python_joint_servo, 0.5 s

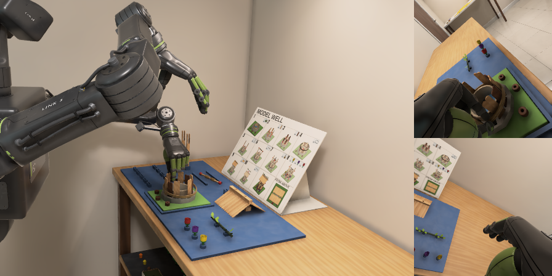R joints 117 15 -72 98 -98 106 -99, 426 9 393, 0 0 -100, 100 0 0, 96, tips 15 -12 123, 21 106 124, 4 106 125, -13 107 122, -28 104 102. L joints 55 73 -60 78 125 -73 -79, 450 396 70, 2 -12 -99, -28 95 -12, 0, tips 16 -38 124, 16 -55 126, 7 -45 62, -10 -43 56, -22 -41 51. Torso joints 402. Base. Camera 330 -1023 601, 16 95 -26, 99 -15 4
right.servo_j([2.041, 0.266, -1.263, 1.719, -1.706, 1.851, -1.734])
right.gripper.move(0.096)
right.move_thumb(0.015, -0.012, 0.123)
right.move_index(0.021, 0.106, 0.124)
right.move_middle(0.004, 0.106, 0.125)
right.move_ring(-0.013, 0.107, 0.122)
right.move_little(-0.028, 0.104, 0.102)
left.servo_j([0.954, 1.266, -1.041, 1.357, 2.174, -1.275, -1.384])
left.gripper.move(0.000)
left.move_thumb(0.016, -0.038, 0.124)
left.move_index(0.016, -0.055, 0.126)
left.move_middle(0.007, -0.045, 0.062)
left.move_ring(-0.010, -0.043, 0.056)
left.move_little(-0.022, -0.041, 0.051)
torso.move(0.402)
base.move(0.000, 0.000, 0.000)

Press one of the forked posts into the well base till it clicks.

left.gripper.move(0.008)
left.move_thumb(0.015, -0.031, 0.125)
left.move_index(0.015, -0.063, 0.125)
left.move_middle(0.007, -0.043, 0.072)
left.move_ring(-0.010, -0.038, 0.062)
left.move_little(-0.021, -0.039, 0.058)
